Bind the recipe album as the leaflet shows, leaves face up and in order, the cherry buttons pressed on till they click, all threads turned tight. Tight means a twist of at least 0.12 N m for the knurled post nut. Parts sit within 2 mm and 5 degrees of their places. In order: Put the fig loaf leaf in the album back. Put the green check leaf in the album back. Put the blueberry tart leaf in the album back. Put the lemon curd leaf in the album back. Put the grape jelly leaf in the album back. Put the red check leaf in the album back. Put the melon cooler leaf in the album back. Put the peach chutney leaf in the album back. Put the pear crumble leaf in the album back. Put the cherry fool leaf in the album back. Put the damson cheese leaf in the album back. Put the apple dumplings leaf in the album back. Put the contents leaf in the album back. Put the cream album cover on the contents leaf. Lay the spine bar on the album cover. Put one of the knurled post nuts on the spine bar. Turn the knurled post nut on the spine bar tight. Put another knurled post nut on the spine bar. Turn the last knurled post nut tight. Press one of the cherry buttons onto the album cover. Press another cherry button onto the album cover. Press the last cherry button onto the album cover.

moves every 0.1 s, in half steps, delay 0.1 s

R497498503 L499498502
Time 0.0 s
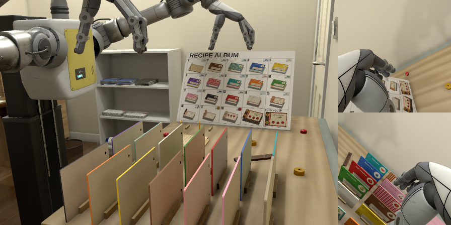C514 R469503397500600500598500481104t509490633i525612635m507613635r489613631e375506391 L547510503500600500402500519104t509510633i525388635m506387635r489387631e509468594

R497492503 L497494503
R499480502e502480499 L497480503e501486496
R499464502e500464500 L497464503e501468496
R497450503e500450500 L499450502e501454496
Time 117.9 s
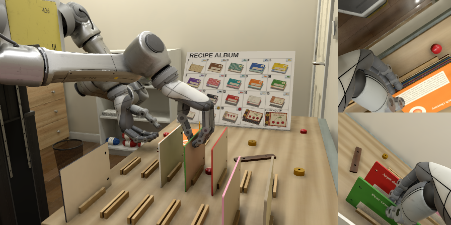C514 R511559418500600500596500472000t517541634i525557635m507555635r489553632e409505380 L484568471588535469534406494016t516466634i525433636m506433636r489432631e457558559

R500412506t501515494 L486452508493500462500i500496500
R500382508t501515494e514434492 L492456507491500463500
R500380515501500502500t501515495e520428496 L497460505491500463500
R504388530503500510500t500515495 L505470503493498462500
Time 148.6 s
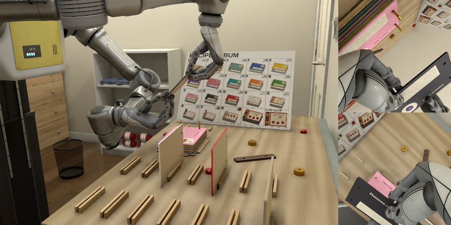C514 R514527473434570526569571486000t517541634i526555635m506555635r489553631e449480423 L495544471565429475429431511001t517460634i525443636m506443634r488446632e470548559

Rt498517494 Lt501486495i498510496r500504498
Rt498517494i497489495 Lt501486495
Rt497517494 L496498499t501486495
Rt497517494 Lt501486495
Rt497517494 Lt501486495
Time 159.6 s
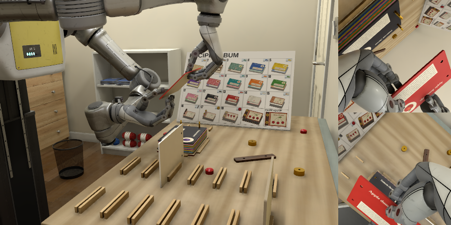C514 R513527473434570527570570486000t517542634i525557635m507556635r488553631e449480421 L493543471568431474432428512018t516467634i525433636m506433635r488435632e470547560

Rt498515494 Lt501496500i500506500m500505500r500506499e489510505
Rt498515494 L498498501500500500500t501494500i500506500m500505500r500506499
Rt498515494 Li499506500m500505500r500504500
Rt498515494 Lt501495500i499505500m500505500
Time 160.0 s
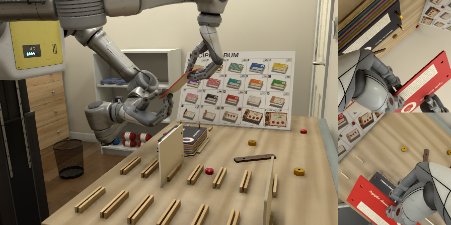C514 R513527473434570527570570486000t517542634i525557635m507556635r488553631e449480421 L493543471568431475432428513005t516462634i525441636m506440635r488443631e468549561

Rt498515494 Lt501495500i500502499m500505500
Rt498515495 Lt501494498i499504498m500500499r500503500
Rt498515495 Lt501488495i498508496m500500498
Rt498515495 Lt501483493i497512495m500502497
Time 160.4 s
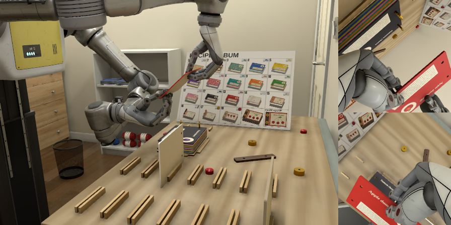C514 R513527473434570527570570486000t517542634i525557635m507556635r488553631e449480422 L493543471568431475432428513000t517459635i525442636m506444635r488445632e468549561

Rt498515494 Lt501485494m500503499
Rt498515494 Lt501485495r500504498
Rt498515494 Lt501485495
Rt498515494 L496500499t501485495
Rt497514495 Lt501485494
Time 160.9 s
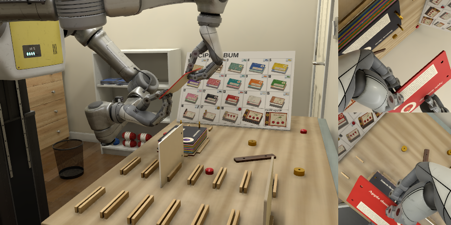C514 R513527473434570527570570486000t517542634i525557635m507556635r488553631e449480421 L494543471568431475432428513000t517458634i524443636m506444634r488447631e468549561

Rt497515495m500497499 Lt501485494r501502499
Rt497515495 Lt500485495
Rt497515494 Lt500485495
R498498501t498512496i499493497r500499499 Lt500485495
Rt499504499i500497499m500499500r500499500 Lt500485495
Rt500499500i500501500m500501500r500501500 Lt500485495
Lt500485494
R499496498499500498500m500501500r500501500 L496498501t500485494
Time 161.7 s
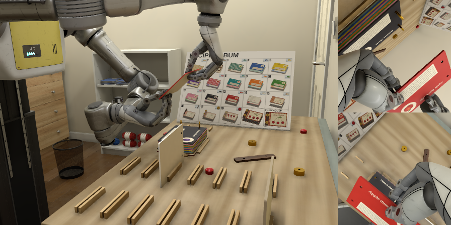C514 R513527473434570527570570486001t517540634i525558636m507556635r488554631e449480421 L493543471568431475432428513000t517458634i524443636m506444634r489447631e468550561

R509482481496500493500t500500499i500501500m500501500r500501500 Lt500485494
R516468456494500485500t500498500i500503500m500503500r500503500 L496498499501500502500t500485495i499511496
R502478435491500476500t499493500i500508500m500508500r500508500 L493506496503502512500t500485495m500502499
R476504424487502470500t498490500i500510500m500512500r500511500e452504408 L488516493507502525500t500485495
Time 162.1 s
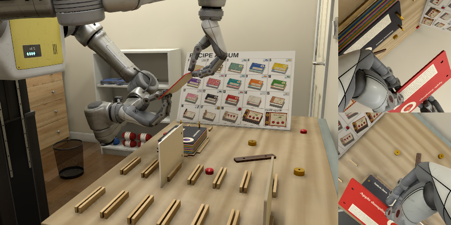C514 R516523467439576524574565484005t517539634i525561636m507559635r488556631e448478420 L493543471569432474433427512000t517458634i525443636m506444634r489447631e468550561

R456522421486502467500i500509500m500510500e435516392 L483520490508502533500t500485494
R452524420486502465500t499496500r500509500e428520396 L483520490508502533500t500485494i497510496
R455524423486502465500i500502500e428524408 L485520492508502533500t500485494
R457524425486502465500e421524415 L488520493508502535500t500485494
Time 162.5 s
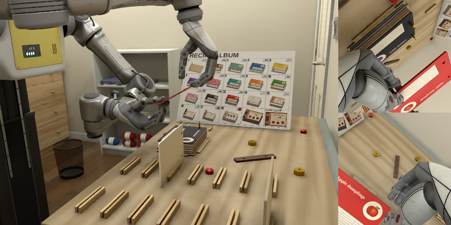C514 R510528453457589517586546478024t515530634i525571636m507570635r488567631e436480399 L491548469580448470448415510000t517458634i526443636m507444634r489447631e465552561

R457526425486500467500t500501500 L488520493508502535500t500485495
R457526423486500467500 L487522491510504535500t500485495
R457532423484502467500 L490526493510504535500t500485495
R457542425484502467500 L490532495508502533500t500485494
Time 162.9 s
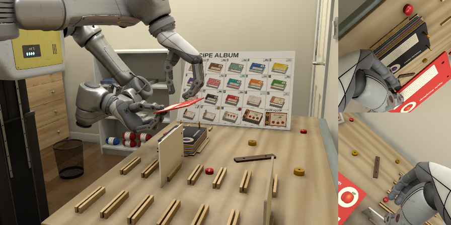C514 R502534434484599507595517473024t515531634i525571636m507570635r488571631e419485382 L489554466590474465474404504000t517458634i525443636m507444634r489447631e461555560

R469564444488502474500 L494542500507502531500t499485494
R482582466494500485500 L498546501506502529500t499485494
R492566488498500494500 L501532504506500519500t499485494
R498530499499500498500 L501512504502500508500t499485495m500502498
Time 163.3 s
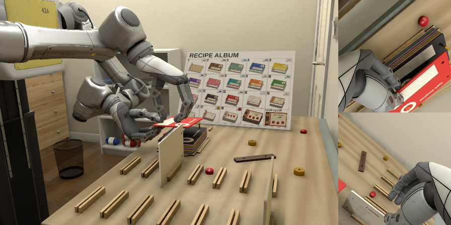C514 R497545424500600500596500472024t515531634i525571636m507570635r488571631e404495374 L488563465593494463493400499000t517458634i525443636m507444634r489447631e458557560

Lt499485495
Lt499485495
Lt499485494
Lt499485494
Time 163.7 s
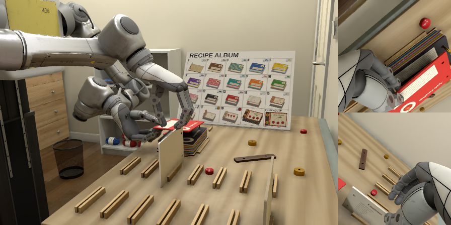C514 R497549423500600500596499472024t515531634i525571636m507570635r488571631e403498374 L488565466593497463497400498000t517458634i525443636m507444633r489447631e458558560

L501498502t499485494
L501498504t499485495
L501498504t499486495
Lt499485495
Lt499485494
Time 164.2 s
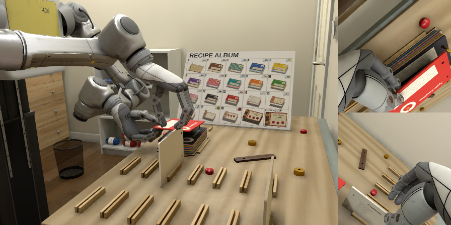C514 R497549423500600500596500472024t515531634i525571636m507570635r488571631e403498374 L488565466593497463497400498000t517458634i525443636m507444633r489447631e458557560

Lt499485494
R499508502 L503498512t499485494
R499528504e504514505 L510502528499498498500t499486495
R500544506e504522507 L515504537499496496500t499486495m499502500
R499544504 L510502528t499486495
